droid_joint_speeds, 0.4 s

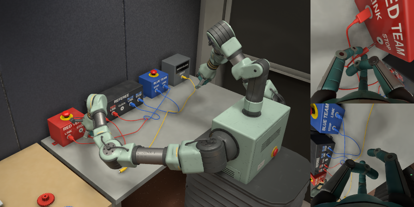R joints 143 -14 139 122 79 49 -112, 504 -335 170, 50 0 -87, -87 0 -50, 33, tips 0 28 102, 20 11 146, -19 12 147. L joints 73 31 -57 70 87 -105 -115, 701 264 51, 40 1 -92, 92 2 40, 18, tips 0 -28 101, 10 -1 145, -13 -1 146. Torso joints 276. Base. Camera -411 988 1027, 58 -62 -53, -73 -68 1

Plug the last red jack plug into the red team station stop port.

[0.00, 0.00, 0.00, 0.00, 0.00, 0.00, 0.00, 0.77, 0.000, 0.000, 0.000, 0.000, 0.000, 0.000, 0.000, 0.000, 0.000, 0.05, -0.07, 0.00, -0.17, 0.03, -0.02, -0.14, 0.98, 0.000, 0.000, 0.000, 0.000, 0.000, 0.000, 0.000, 0.000, 0.000, 0.000, 0.000, 0.000, 0.000]
